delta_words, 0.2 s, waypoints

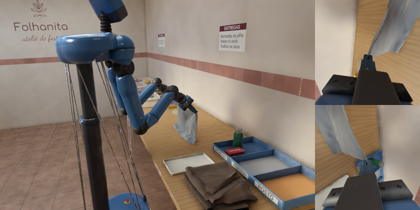R 238 472 1453, 68 71 20, 68 -71 20, 2. L 136 474 1788, 67 71 21, -68 70 -21, 2. Base. Camera 720, -1 28 96, 100 4 0

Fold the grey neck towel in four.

R right 30 down 20 away 10 tipaway 0 close 2 L right 30 down 20 away 10 tipaway 0 close 2 B500500500
